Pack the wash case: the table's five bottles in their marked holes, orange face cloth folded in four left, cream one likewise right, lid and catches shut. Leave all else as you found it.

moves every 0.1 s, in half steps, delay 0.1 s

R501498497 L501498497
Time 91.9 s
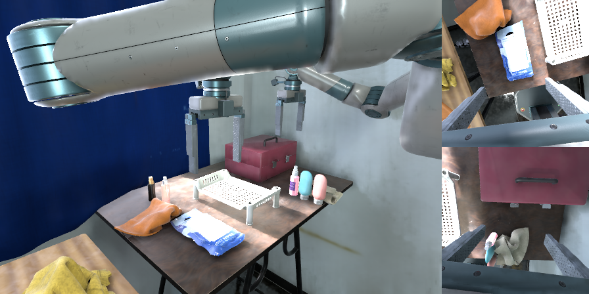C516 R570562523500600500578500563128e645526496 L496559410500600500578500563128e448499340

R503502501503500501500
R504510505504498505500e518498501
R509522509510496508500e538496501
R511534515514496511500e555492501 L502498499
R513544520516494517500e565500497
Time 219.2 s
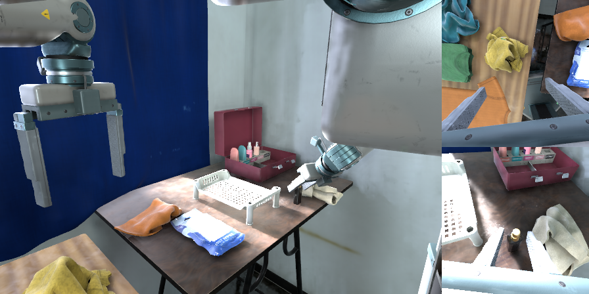C516 R568603474476569568594500533049e652524467 L440550357500600500549500587128e422490274

hold
hold
R502500499
hold
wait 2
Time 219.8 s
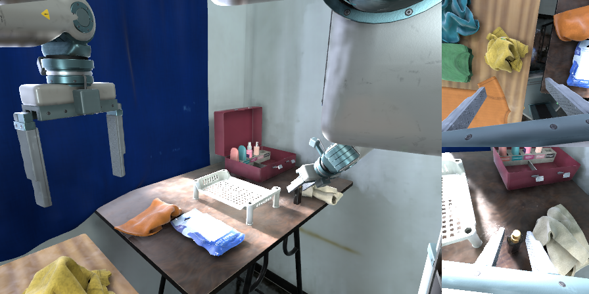C516 R568604475476569568594500533046e652524467 L440550357500600500549500587128e422490274

hold
R502498499500500500496
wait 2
R499498498500500500496
hold
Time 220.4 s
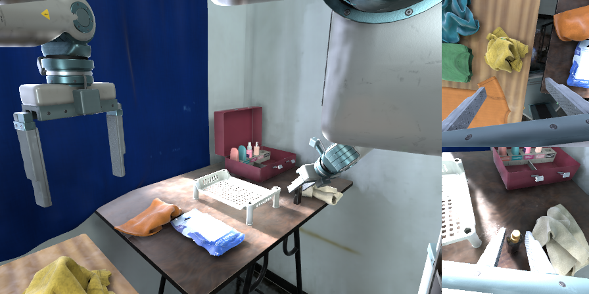C516 R568604475476570568594500533042e652524467 L440550357500600500549500587128e422490274

R499498498500500500496
R502498499
R502498499500500500496
hold
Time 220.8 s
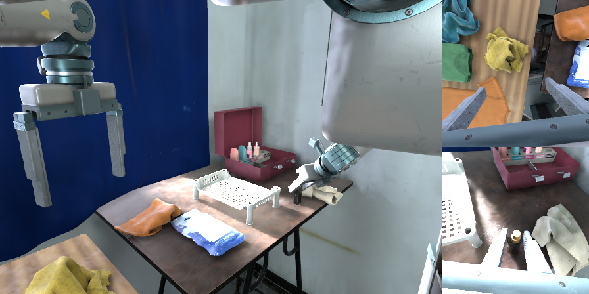C516 R568604475476570568594500533034e652524467 L440550357500600500549500587128e422490274

R502498499500500500496
hold
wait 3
R501498497e505506491
Re517514470
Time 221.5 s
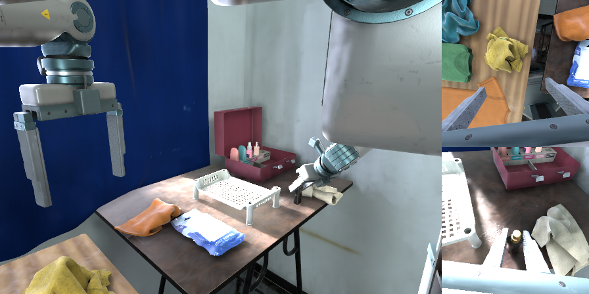C516 R568604475476570568594500533031e652523467 L440550357500600500549500587128e422490274

Re531520447
Re541526429
Re543528419
Re540530412
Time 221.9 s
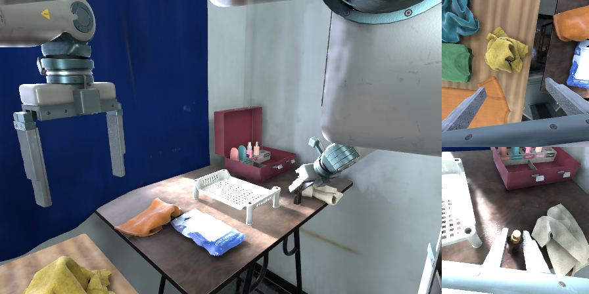C516 R568604475476570567594500533031e656526461 L440550357500600500549500587128e422490274

Re537532407
Re533534402
Re529536397
Re522536394
